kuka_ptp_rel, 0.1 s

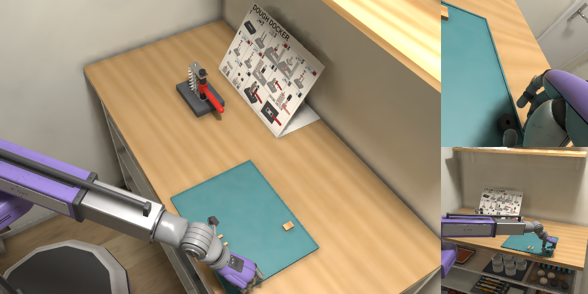R joints 64 81 159 3 -44 -5, 399 -656 27, -1 -1 -100, 50 -86 0, 17, tips 17 23 104, 17 73 105, 6 37 87, -9 32 78, -18 32 71. Torso joints 708. Base. Camera 27 -942 1172, 45 44 -78, 70 -71 0

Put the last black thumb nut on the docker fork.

GRIP(16.6)
